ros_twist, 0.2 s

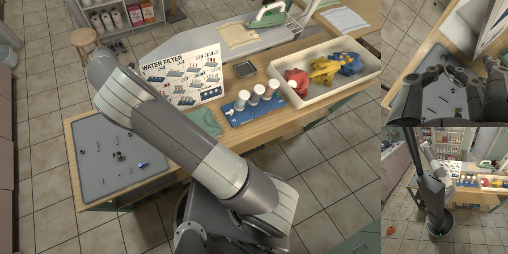R 472 567 135, 17 -5 -98, -31 -95 0, 3, tips 0 -13 176, 30 94 176, 0 13 178, -30 100 175. Base. Head 12 64. Camera 1 170 890, 43 9 -90, 21 -98 0

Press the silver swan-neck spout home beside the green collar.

twist: {linear: {x: 0.003, y: -0.008, z: 0.154}, angular: {x: 0.00, y: 0.00, z: 0.00}}
gripper: {position: 0.000}
thumb: {thumb_x: 0.000, thumb_y: 0.000, thumb_z: 0.000}
index: {index_x: 0.000, index_y: 0.000, index_z: 0.000}
middle: {middle_x: 0.000, middle_y: 0.000, middle_z: 0.000}
ring: {ring_x: 0.000, ring_y: 0.000, ring_z: 0.000}
cmd_vel: {linear: {x: 0.000, y: 0.000}, angular: {z: 0.00}}
head: {pan: 0.00, tilt: 0.00}
